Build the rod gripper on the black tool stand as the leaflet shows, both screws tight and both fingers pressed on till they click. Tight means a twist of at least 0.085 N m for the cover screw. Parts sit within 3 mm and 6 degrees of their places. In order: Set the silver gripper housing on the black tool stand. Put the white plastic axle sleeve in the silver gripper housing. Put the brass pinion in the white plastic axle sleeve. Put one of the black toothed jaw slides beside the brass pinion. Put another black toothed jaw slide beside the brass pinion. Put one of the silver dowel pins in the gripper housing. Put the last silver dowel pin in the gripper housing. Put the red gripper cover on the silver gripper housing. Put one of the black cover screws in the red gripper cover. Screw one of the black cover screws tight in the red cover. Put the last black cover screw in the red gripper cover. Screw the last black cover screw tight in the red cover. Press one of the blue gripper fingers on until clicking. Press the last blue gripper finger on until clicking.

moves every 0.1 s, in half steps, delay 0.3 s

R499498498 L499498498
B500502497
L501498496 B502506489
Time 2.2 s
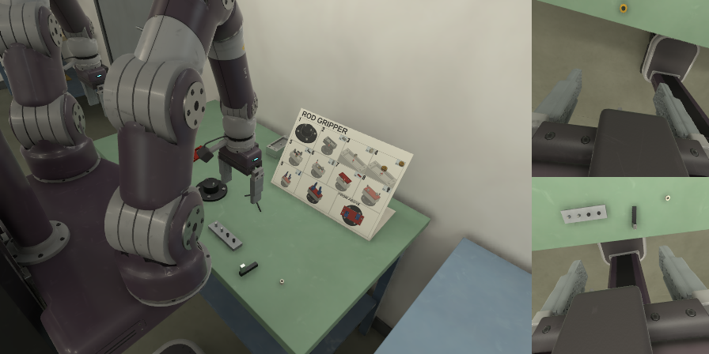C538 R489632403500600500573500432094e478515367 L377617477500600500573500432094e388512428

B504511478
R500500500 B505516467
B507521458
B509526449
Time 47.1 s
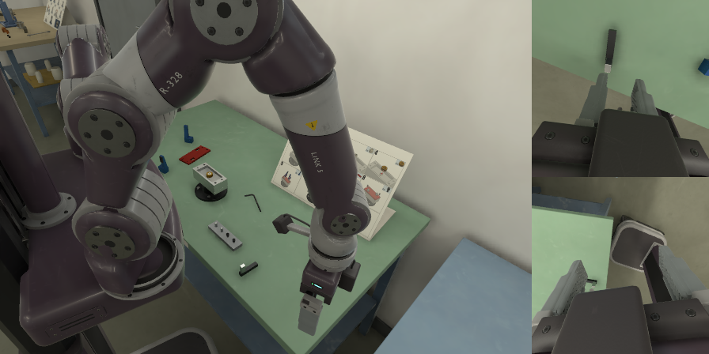C538 R527630325500600500454500411094e493512326 L365678524501600499587499451033e382569480

L501504498
hold
hold
hold
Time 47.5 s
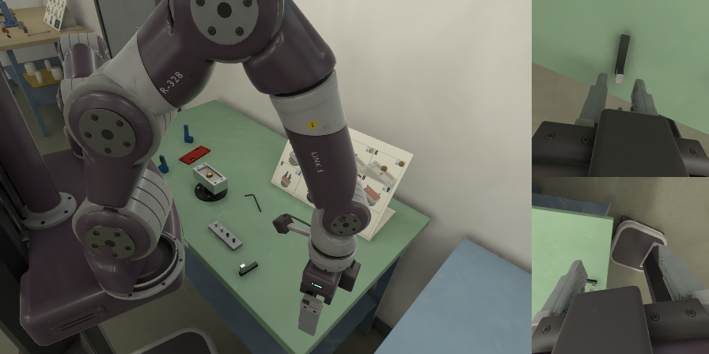C538 R527630325500600500454500411094e493512326 L362684525500600500587500452033e380577480

hold
hold
hold
L501498498
hold
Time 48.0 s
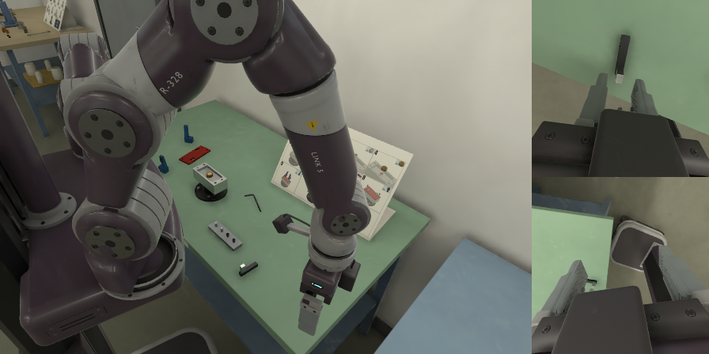C538 R527630325500600500454500411094e493512326 L362684525500600500588500452033e380577480

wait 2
L499506498
L499518498500498500500
L499528498
L498534499
L498528499
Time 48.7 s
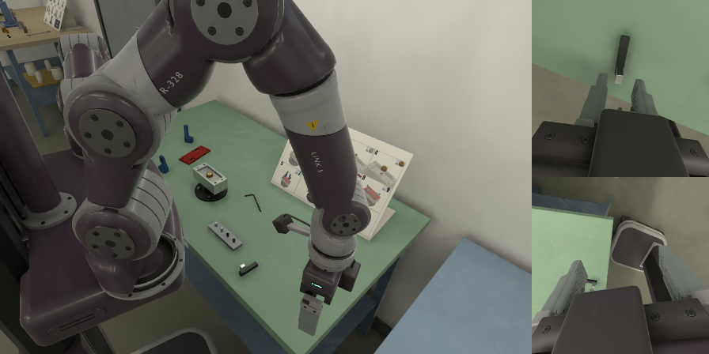C538 R527630325500600500454500411094e493512326 L362685525500600500587500452033e380578480

L499518498
hold
L501500498
hold
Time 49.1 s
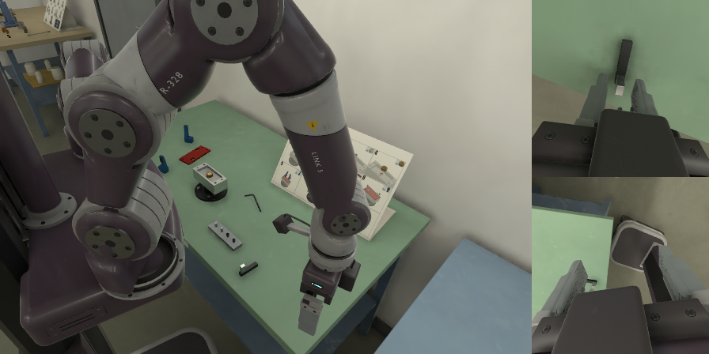C538 R527630325500600500454500411094e493512326 L362692525500600500588500452033e380585481

L499498498500500500467
hold
hold
hold
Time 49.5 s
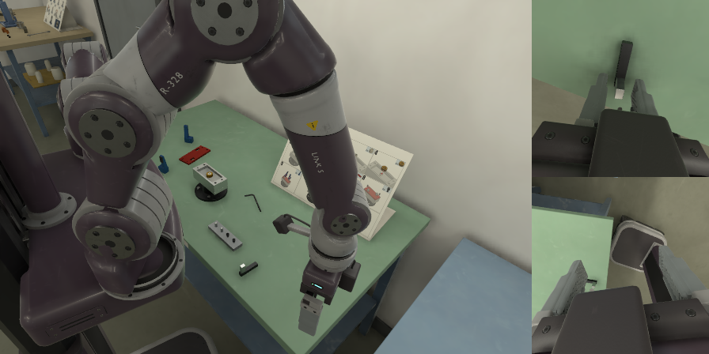C538 R527630325500600500454500411094e493512326 L362693525500600500588500452033e380586481

hold
hold
hold
hold
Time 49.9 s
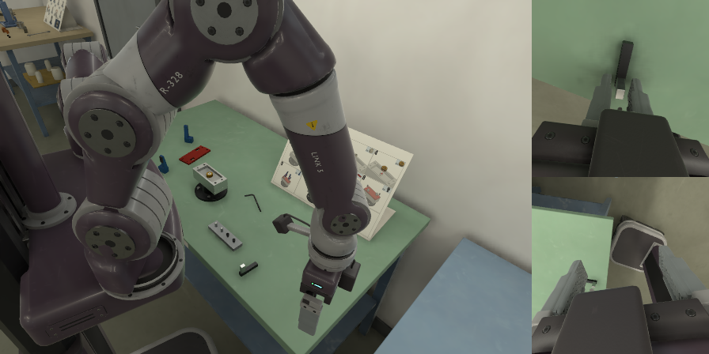C538 R527630325500600500454500411094e493512326 L362693525500600500588500452010e380586481

L501484498
L501466498
L499438498
L503416497500498500500
L527414485498490501500
